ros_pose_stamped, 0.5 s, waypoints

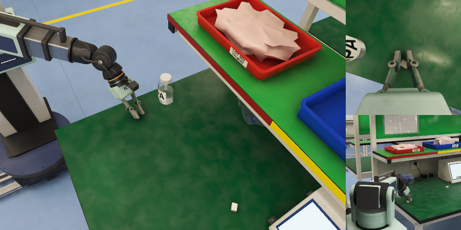R 522 462 19, 54 18 -82, 32 -95 0, 13. Base. Camera 1092 261 788, -51 32 -80, 52 86 1
pose: {position: {x: 0.5216, y: 0.4622, z: 0.0192}, orientation: {x: -0.942, y: -0.154, z: -0.295, w: 0.048}}
gripper: {position: 0.0133}
base: {forward: 0.0000, left: 0.0000, turn_left: 0.000}

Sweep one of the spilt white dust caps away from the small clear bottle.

pose: {position: {x: 0.5031, y: 0.4547, z: 0.0152}, orientation: {x: -0.944, y: -0.155, z: -0.288, w: 0.046}}
base: {forward: 0.0000, left: 0.0004, turn_left: 0.000}
